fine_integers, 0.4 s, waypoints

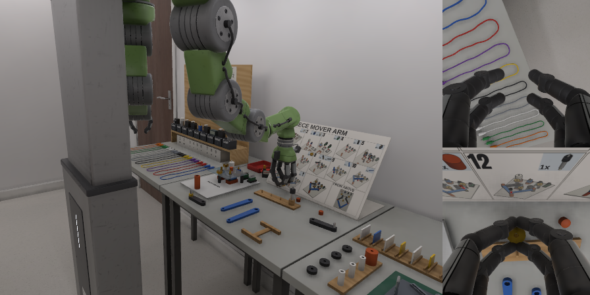R 562 -44 52, 1 1 -100, 2 -100 -1, 0, tips 19 -5 147, 18 6 147, -18 5 146, -18 -6 146. L 236 550 195, 0 0 -100, -91 42 0, 30, tips 18 23 147, 18 -23 147, -18 -23 146, -18 23 147. Base. Camera -314 -778 480, 59 76 -25, 79 -61 2
56196,-4371,5164,-31347,-363,-140,0,1862,-466,14684,1842,641,14683,-1842,518,14612,-1842,-614,14593,23633,54975,19459,16856,-26499,-31,2973,1833,2264,14651,1842,-2309,14660,-1842,-2279,14633,-1842,2301,14682,0,0,0

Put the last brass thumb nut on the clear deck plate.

51112,9602,11408,-30671,-6865,-56,38,1847,455,14277,1842,-854,13991,-1842,-752,14025,-1842,640,14025,23595,55016,19445,16854,-26495,-26,2952,1833,2257,14649,1842,-2318,14655,-1842,-2288,14628,-1842,2310,14677,9,8,-1
